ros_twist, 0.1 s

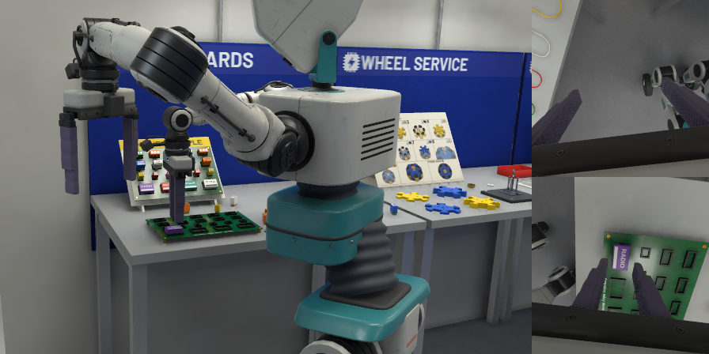R 505 -42 67, 0 0 -100, 82 -57 0, 40. L 309 391 269, 0 0 -100, 0 -100 0, 128. Base. Camera -524 1145 529, 52 -82 -22, -84 -54 3

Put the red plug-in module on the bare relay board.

right_twist: {linear: {x: -0.095, y: -0.137, z: -0.001}, angular: {x: 0.05, y: 0.05, z: -0.90}}
right_gripper: {position: 0.040}
left_twist: {linear: {x: 0.000, y: 0.000, z: 0.000}, angular: {x: 0.00, y: 0.00, z: 0.00}}
left_gripper: {position: 0.128}
cmd_vel: {linear: {x: 0.000, y: 0.000}, angular: {z: 0.00}}
